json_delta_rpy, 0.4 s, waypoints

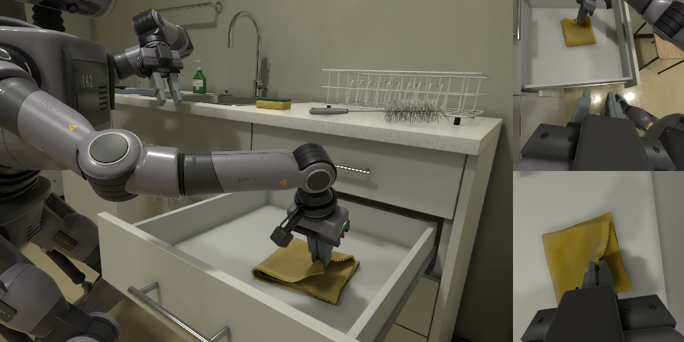R 636 -318 681, 26 33 -91, 73 -68 -4, 7. L 328 -47 943, 29 -50 -82, -86 -50 0, 28. Camera 432 -877 998, 13 96 -26, 99 -12 5

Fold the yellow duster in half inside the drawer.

{"right": {"position": {"x": 7.6, "y": -3.1, "z": -24.0}, "rotation": {"roll": 0.2, "pitch": -1.3, "yaw": -0.5}, "grip": 0.05}, "left": {"position": {"x": 0.3, "y": -0.2, "z": -0.1}, "rotation": {"roll": -0.1, "pitch": 0.0, "yaw": 0.2}}}
